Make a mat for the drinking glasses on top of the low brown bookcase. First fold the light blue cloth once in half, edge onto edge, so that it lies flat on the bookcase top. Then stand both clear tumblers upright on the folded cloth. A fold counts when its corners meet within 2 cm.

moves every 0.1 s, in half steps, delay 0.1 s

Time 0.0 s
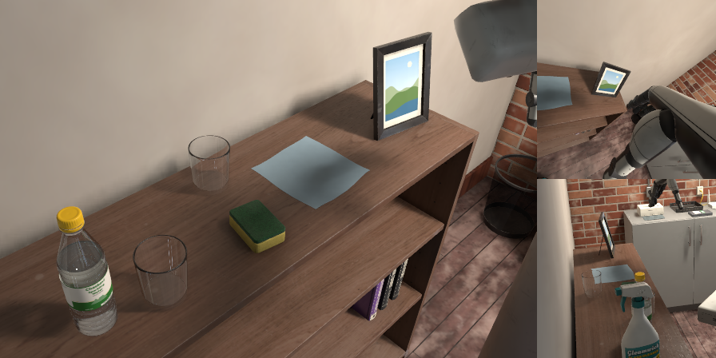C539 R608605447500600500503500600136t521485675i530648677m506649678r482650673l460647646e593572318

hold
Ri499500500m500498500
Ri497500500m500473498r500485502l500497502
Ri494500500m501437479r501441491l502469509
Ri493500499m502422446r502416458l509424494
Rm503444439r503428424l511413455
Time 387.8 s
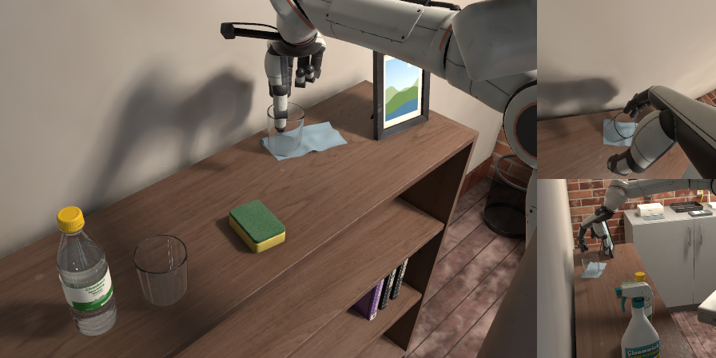C539 R511636481502600501500499600102t522505677i534628678m509628678r486558593l470555584e582570368

R453496398499484496500
R453496400499484496500
R453498400498486494500
R453498398498486494500
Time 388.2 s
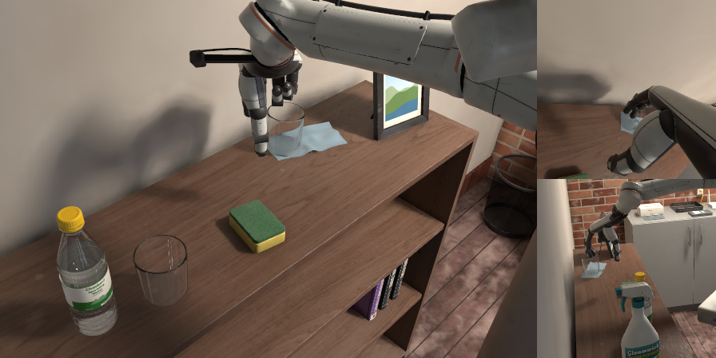C539 R501635459505600503489497599102t522504677i534628678m509628678r486558593l470555584e586568359

R453498398499486496500
R452498396497484497500
R451502399496484495500
R451502399499486496500
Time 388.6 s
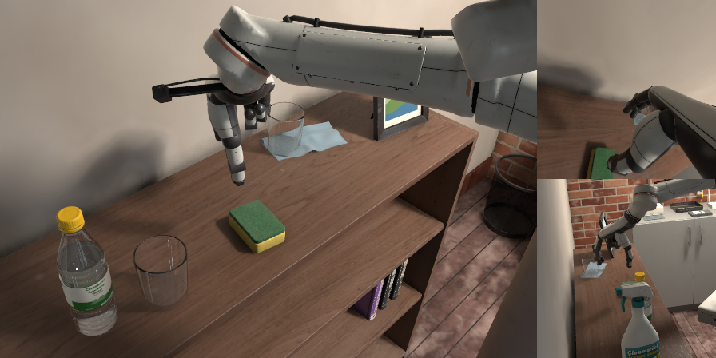C539 R490634437509599505478497598102t522504677i534628678m509628678r486558593l470555584e588567354

R451502399499486496500
R453502400498486494500
R451504399496486495500
R451504399497484497500
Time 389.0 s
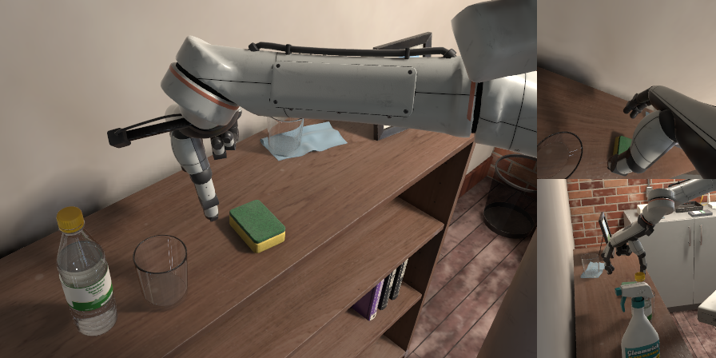C539 R477635413513599507467498594102t522504677i534628678m509628678r486558593l470555584e584567352

R453504400499484496500
R460506415499488496500
R473514441497492497500
R486514469
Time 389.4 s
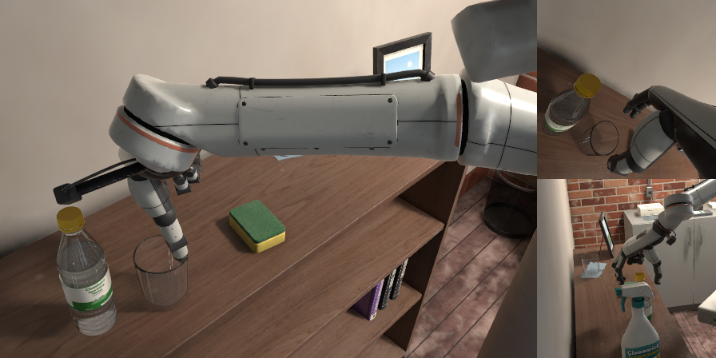C539 R468636393515598509457499590102t522504677i534628678m509628678r486558593l470555584e579568350

R495508488
R502500499498498501500
hold
hold
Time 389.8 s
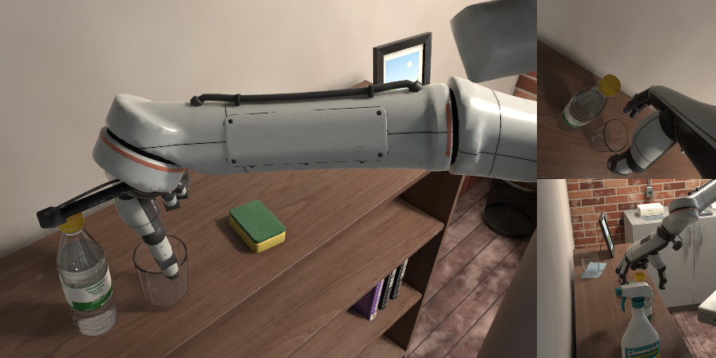C539 R466638391515598508456499590102t522504677i534628678m509628678r486558593l470555584e579568350

R501500502
hold
R500500503
hold
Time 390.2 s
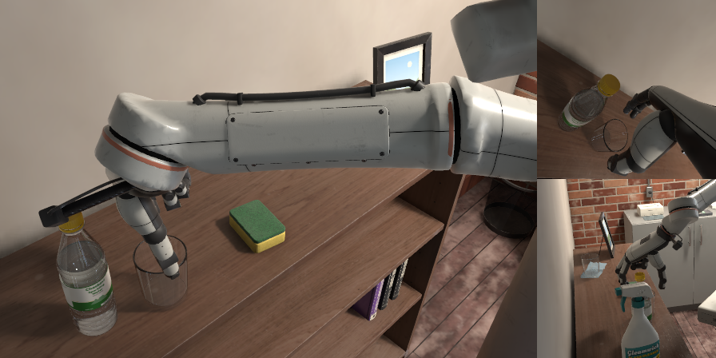C539 R466638391515599508456499590102t522504677i534628678m509628678r486558593l470555584e579568350

R501500502
hold
hold
R503514500
R503532500
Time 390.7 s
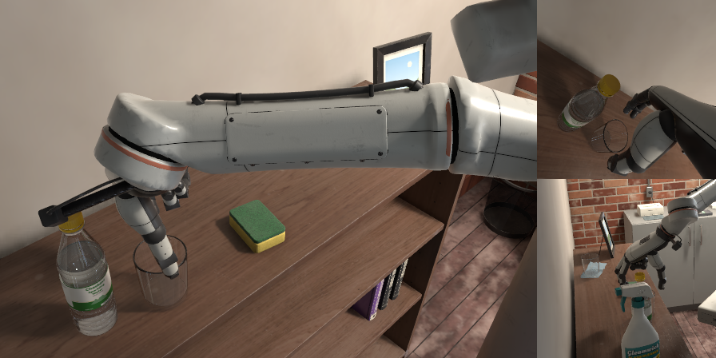C539 R466638391515599508456500590102t522504677i534628678m509628678r486558593l470555584e579568350

R501546502
R501552502t499503500i500497500m500497500
R504548502499500498500i500499500m500499499
R504536502t500510500i499496500m500496499r500500498l501500498
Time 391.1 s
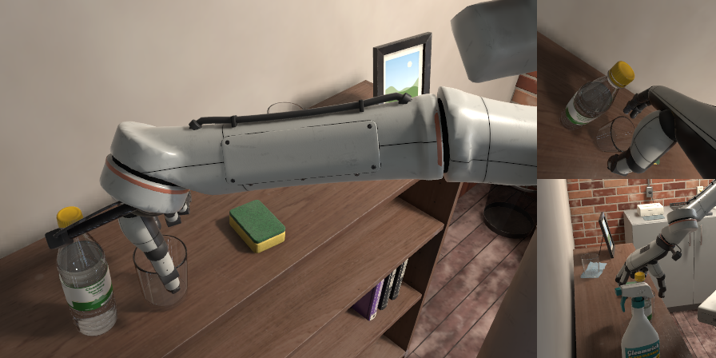C539 R466649391516598508456500590100t521506677i534627678m509627678r486558593l470555584e577569350

R501520502t500501500i499500500m500499500r500499500l501500500
Rt500507500i500495500m500495500r500500499l500500499
Rt500497500i500499500m500500501r500500502l500500501
Rt500501500i500498500m500498500l500500501
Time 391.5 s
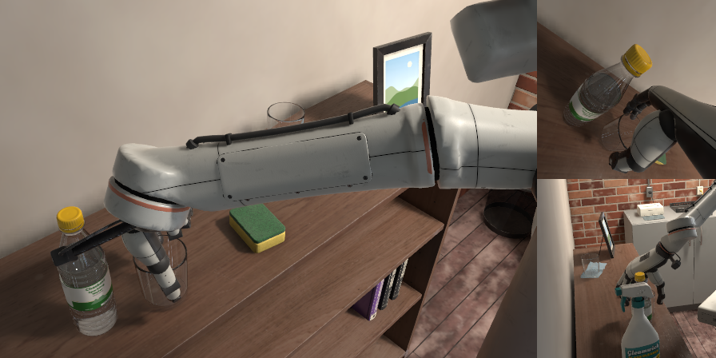C539 R466653392516598507456500590090t521512677i533624678m509623678r486557593l470555584e576569350

Rt500505500i500494500m500494500r500500501
Rt500511500i500488500m500488500
Rt500511500i500488500m500488500
Rt500510500i500488500m500488500
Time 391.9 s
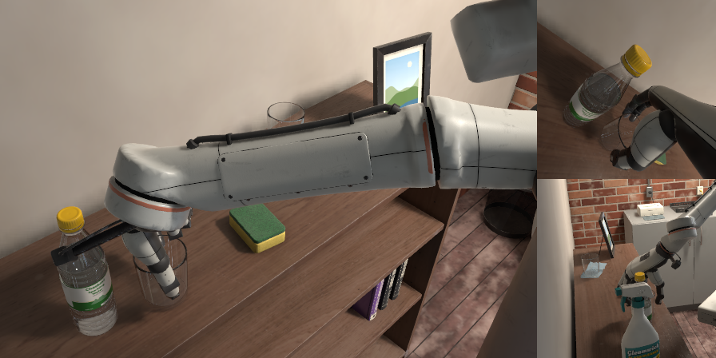C539 R466653391516598507456500590075t521518677i533615678m509615678r486557594l470555585e577569350

R503498500t500497500i500495500m500499500
Rt500502499i500499499m500498499
Rt501512498i500497499m500495498r500500497l500501497
Rt501521498i499493499m500491498r500500496l501500496
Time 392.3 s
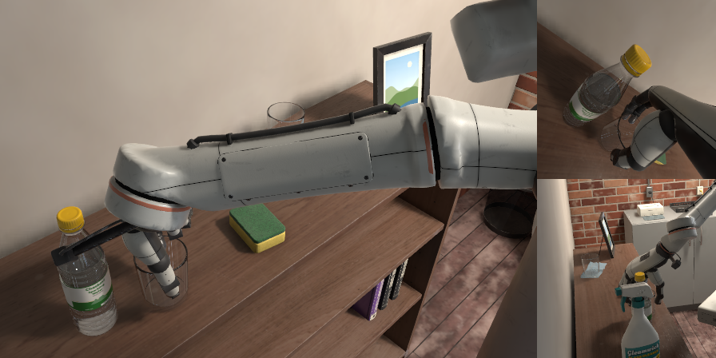C539 R466653391516598507456500590071t522519676i534610678m509611678r486557593l470556584e577569350

Rt501522498i499491499m500490498r500500496l501501496
Rt501522497i499489499m500488498r500500496l501501496
Ri499488499r500500496l501501496
Rr500500496
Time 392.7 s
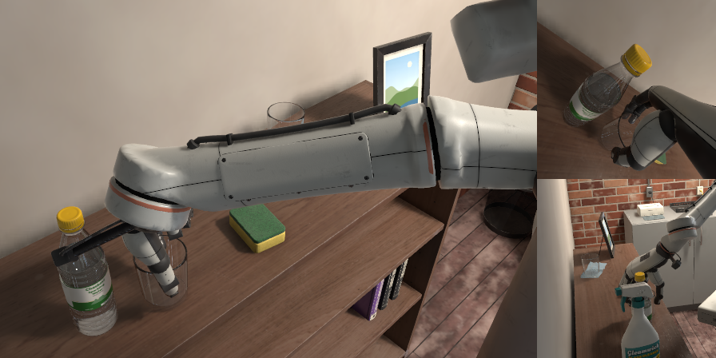C539 R466653391516598507456500590068t522521677i534610678m509611678r486557588l470557579e577569350

Rm500488497r500501496l500501497
Rt500522497r499501496l500501497
hold
Rr499501496l500501497
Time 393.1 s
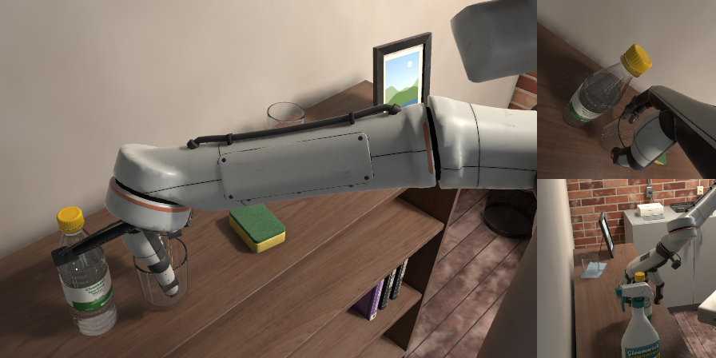C539 R466653391516598508456500590068t522520677i534609678m509610678r486558583l470558575e577569350

hold
R502496499
Rr500502499l500501499
R503496500
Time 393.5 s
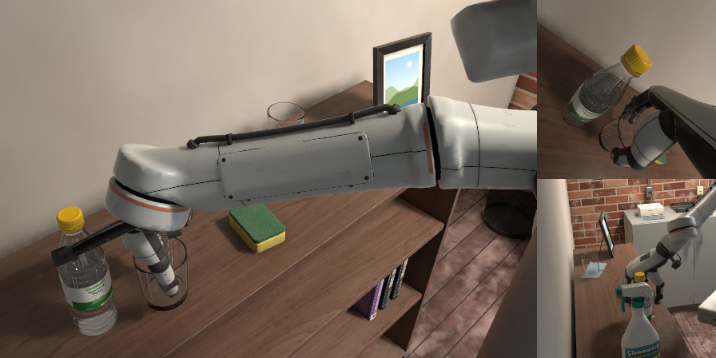C539 R466652391516598508456500590068t521520677i534609678m509610678r486559580l469559572e577569350

hold
hold
R504478502
R508460509
R523450533
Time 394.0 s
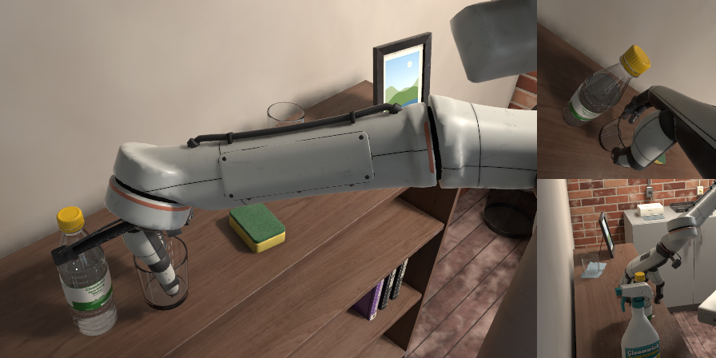C539 R466650392516598508455500590068t521520677i534609678m509610678r486560580l469560572e578569350

R537452558500498500500
R547458575498496501500
R554468583500496500500
R558472587501496502500
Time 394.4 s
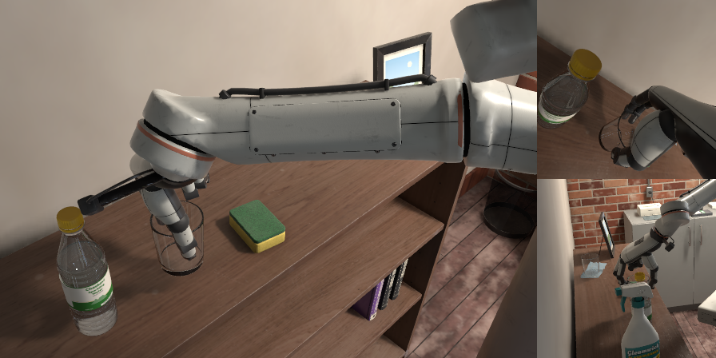C539 R475641405515599507454501589068t521520677i534609678m509610678r486560580l469560572e587567351

R558472587501496502500
R558470587
R556470589503498500500
R556470589503496500500
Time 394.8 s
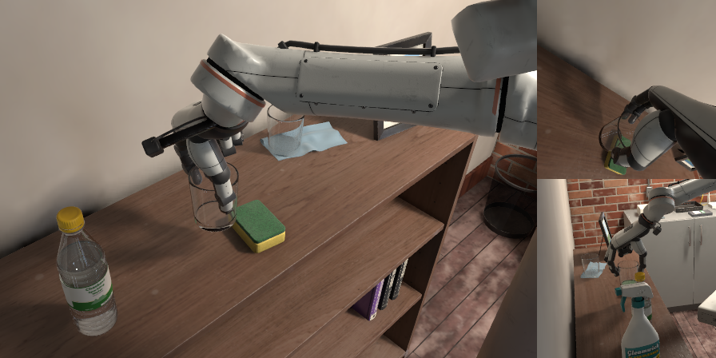C539 R487635424515599507451501587068t521520677i534609678m509610678r486560580l469560572e593566351

R558470587503496500500
R557472586
R557472586503498500500
R558470587503496500500
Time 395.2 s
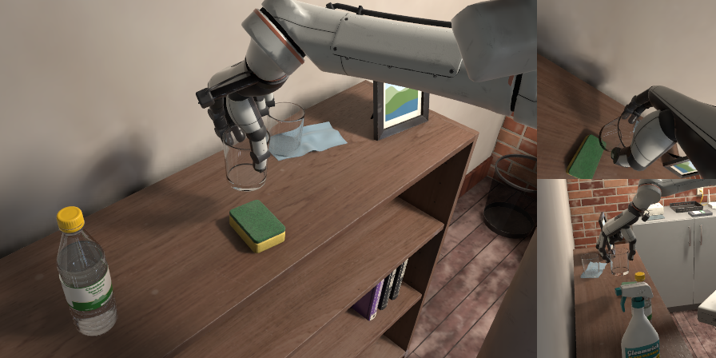C539 R500630443514599508449501586068t521520677i534609678m509610678r486560580l469560572e595566351

R559470589503496500500
R558472587503496500500
R557472586
R558470587503498500500
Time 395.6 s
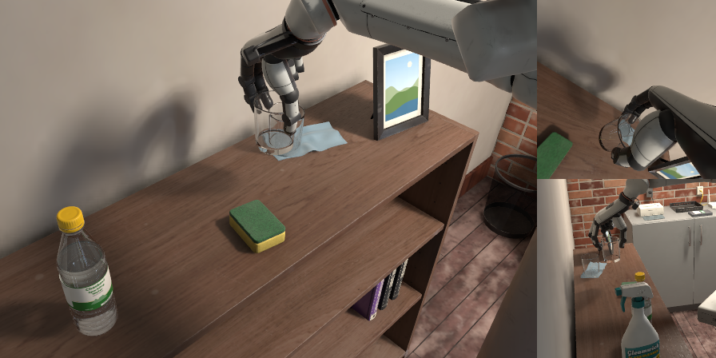C539 R512624463514599508446501584068t521520677i534609678m509610678r486560580l469560572e593567355

R558470587502496499500
R559472586502496499500
R557472586503498500500t502522497r500501499
R557474586503498500500
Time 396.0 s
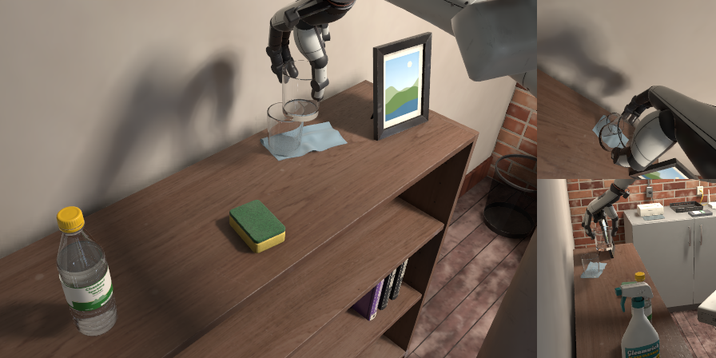C539 R525618482514599508443501582068t521520677i534609678m509610678r486560580l469560572e590568365

R558480585503496500500
R549500571
R539516554503498500500
R525528534
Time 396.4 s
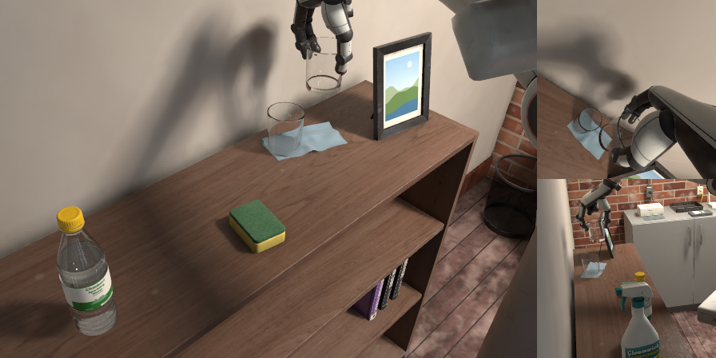C539 R536617500514599509441501581068t522520677i534609678m509610678r486561579l469560572e588571376

R516534521
R511542509
R505544503
R503542500
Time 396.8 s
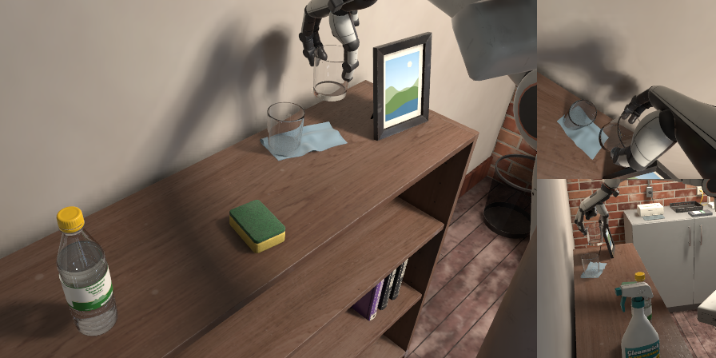C539 R539626504514599509441500581068t522520677i534609678m509610678r486561579l469560572e589572377

R503544497
R502544496
R502544496
R500544497
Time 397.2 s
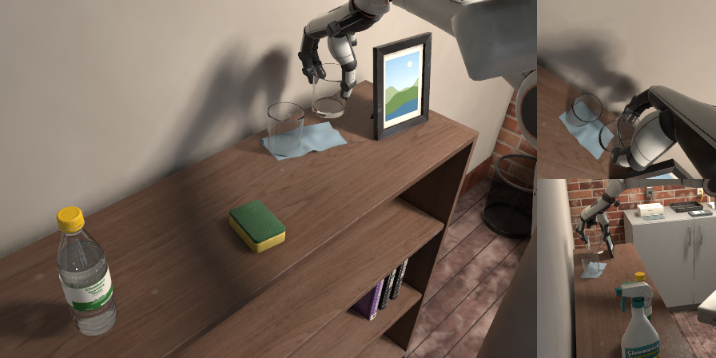C539 R539636505514599510441500581068t522520677i534609678m509610678r486561579l469560572e589572377

R500544497
R502540496
R503530497
R503514497
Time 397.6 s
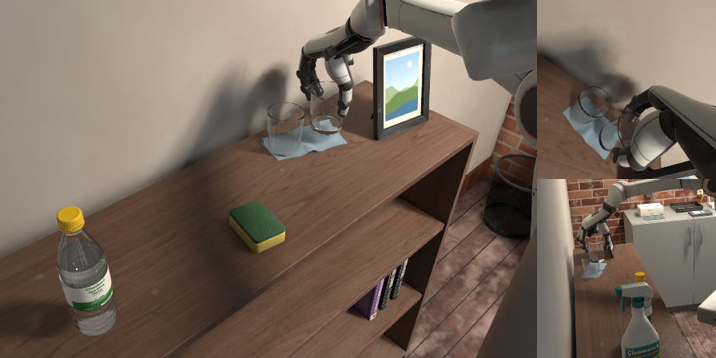C539 R539646505514599510441500581068t522520677i534609678m509610678r486561579l469560572e588572377

hold
hold
hold
hold
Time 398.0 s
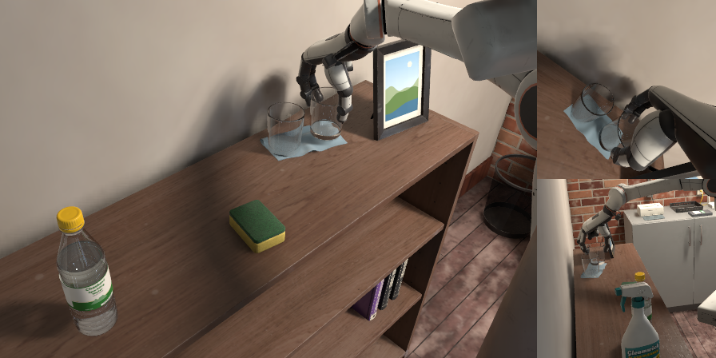C539 R539648505514599510441500581068t522520677i534609678m509610678r486561579l469560572e588572377

Rt500522497
R502496496
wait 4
R502498496
R502502496
R500506497500498500500
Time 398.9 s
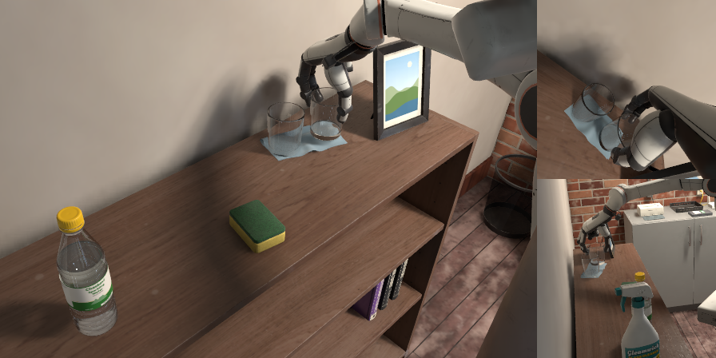C539 R539648504514599510441500581068t522520677i534609678m509610678r486561579l469560572e588572377

R500508497
R502508499
R503506497
R502508496
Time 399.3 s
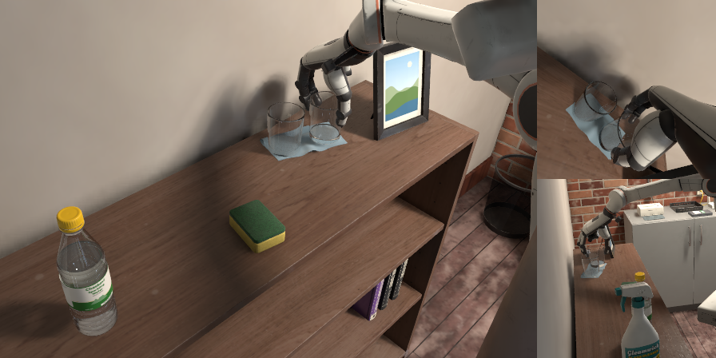C539 R539651504514599510440500580068t522520677i534609678m509610678r486561579l469560572e588572378

R502508496
R502506499
R502506499
R503496497
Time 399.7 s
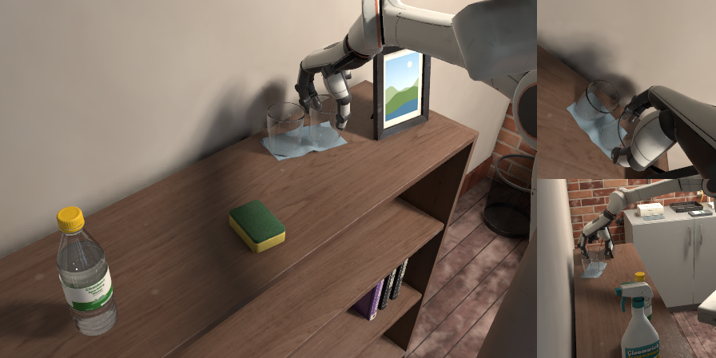C539 R539652504514599510440500580068t521520677i534609678m509610678r486561579l469560572e588572378

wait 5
R502498499t501516498i499492499m500492498
Rt500504500i500498500m500498500
Rt500499500i500501500m500501500
Rt500499500i500502500m500501500
Rt500499500i500502500m500502500
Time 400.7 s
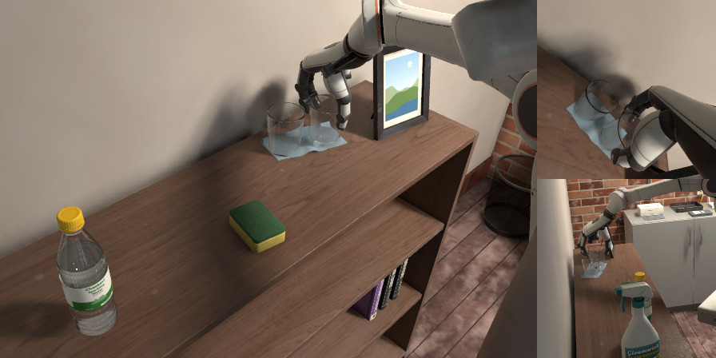C539 R539652504514599510440500580072t521518677i534611678m509612678r486561579l469560572e588572378

Rt500498500i500502500m500502500
Rt500494500i500507500m500506500r500499502l500499502
Rt500490500i500512500m500511500r500498506l501498505
Rt500490500i500513500m500512500r500498505l502496506
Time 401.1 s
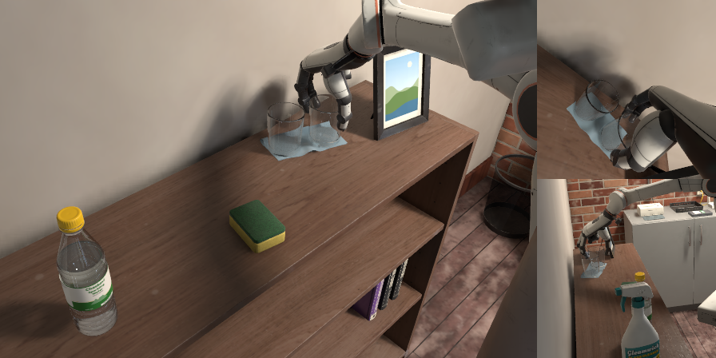C539 R539652504514599510440500580084t521513677i534618678m509618678r486560582l469558574e588572378

Rr500498508l500499505
Rr500500506l500500505
Rl500500504
R503494497r500500503
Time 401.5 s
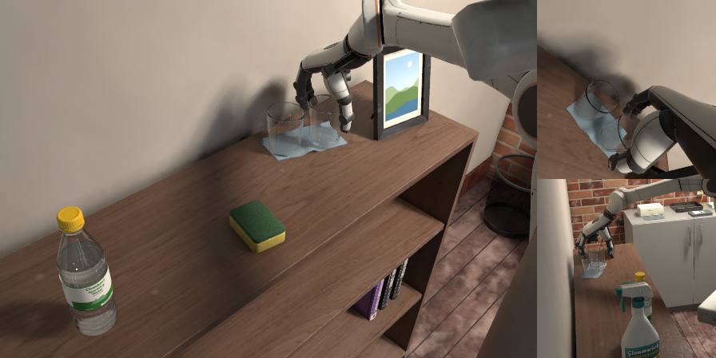C539 R539652504514599510440500580099t521506677i534626678m509626678r486558589l469557580e588572378

R503482497r500499504l500500502
R502464496r500499502l501500502
R502448496r500499502
R502438496l501499501
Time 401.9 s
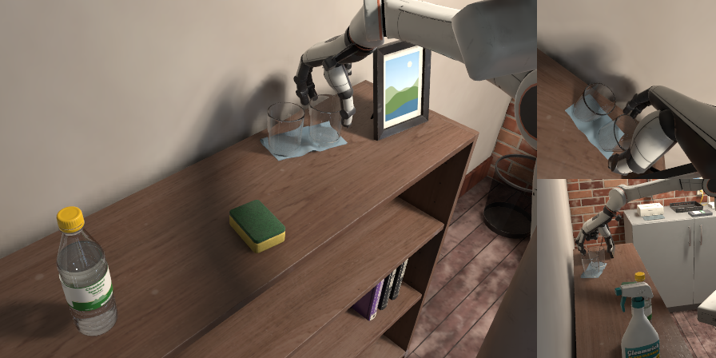C539 R539647504514599510440500580099t521506677i534626678m509626678r486558593l469556583e588572377

R503432495l500499501
R506430489
R510428478
R512430471
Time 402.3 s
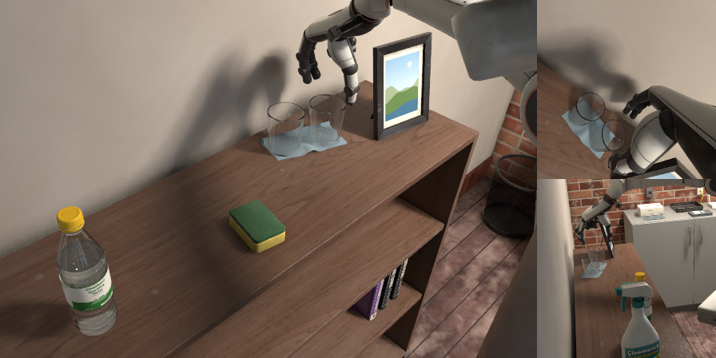C539 R539633503514599510440500580099t521506677i534626678m509626678r486557594l469555584e589571375

R510444475
R507464483
R505482490
hold
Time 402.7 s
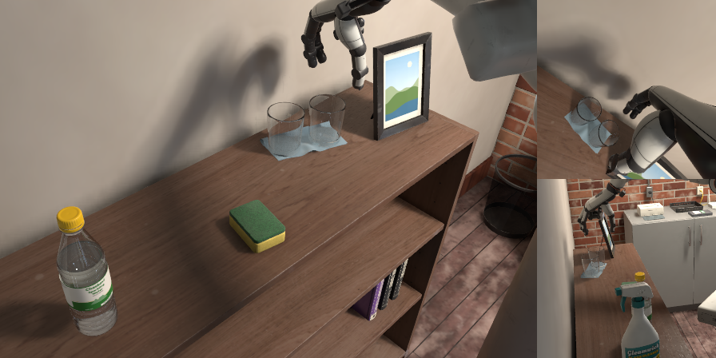C539 R541622498514599510440500580099t521506677i534626678m509626678r486557594l469555584e591569371

hold
hold
hold
hold
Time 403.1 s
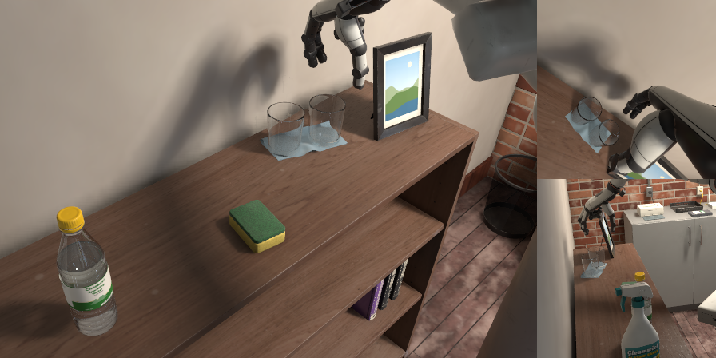C539 R541622498514599510440500580099t521506677i534626678m509626678r486557594l469555584e591570371

hold
hold
hold
hold
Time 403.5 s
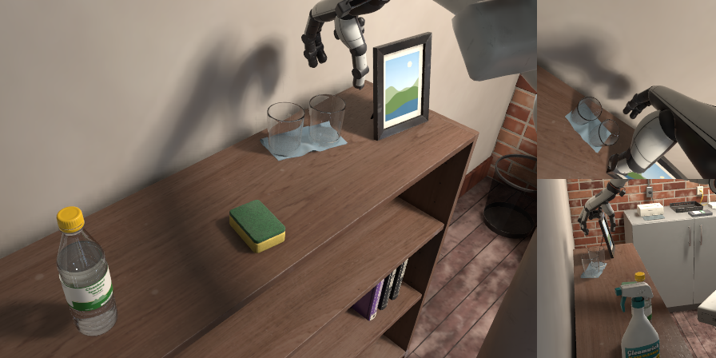C539 R541622498514599510440500580099t521506677i534626678m509626678r486557594l469555584e591570371

hold
hold
hold
hold
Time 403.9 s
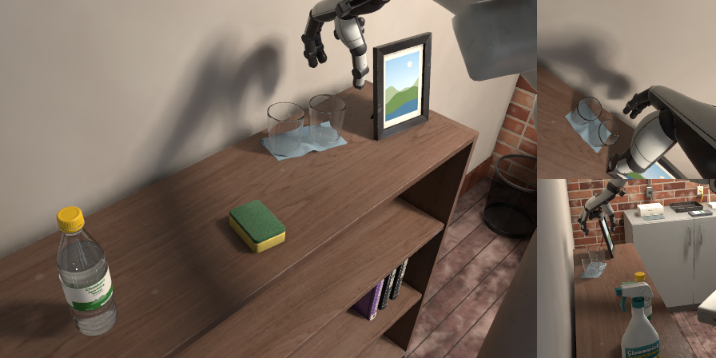C539 R541622498514599510440500580099t521506677i534626678m509626678r486557594l469555584e591570371

done
